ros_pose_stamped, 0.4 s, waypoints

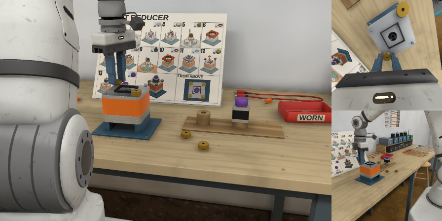R 538 87 121, -1 -1 -100, -92 40 0, 24. Base. Camera -222 -220 334, 91 21 -35, 22 -97 -1
pose: {position: {x: 0.5378, y: 0.0870, z: 0.1206}, orientation: {x: 0.549, y: -0.836, z: 0.002, w: 0.005}}
gripper: {position: 0.0236}
base: {forward: 0.0000, left: 0.0000, turn_left: 0.000}

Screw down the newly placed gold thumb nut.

pose: {position: {x: 0.5389, y: 0.0871, z: 0.1204}, orientation: {x: 0.144, y: -0.990, z: 0.000, w: 0.004}}
gripper: {position: 0.0194}
base: {forward: 0.0001, left: 0.0000, turn_left: 0.000}
